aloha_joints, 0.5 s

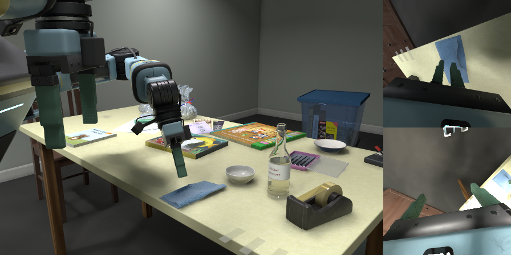R joints 153 47 -85 116 -60 104 -107, 412 -200 273, 0 0 -100, 0 100 0, 110. L joints 137 46 -109 114 89 -53 79, 531 140 63, 24 -35 -91, -15 91 -39, 16. Torso joints 286. Camera 579 -611 376, -3 97 -25, 100 2 -2
[2.391, 0.809, -1.900, 1.986, 1.549, -0.929, 1.385, 0.15, 2.677, 0.819, -1.487, 2.016, -1.055, 1.814, -1.864, 1.00, 0.286]

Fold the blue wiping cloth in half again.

[2.449, 0.495, -1.924, 1.761, 1.663, -1.275, 0.921, 0.15, 2.675, 0.821, -1.488, 2.018, -1.057, 1.812, -1.864, 1.00, 0.286]
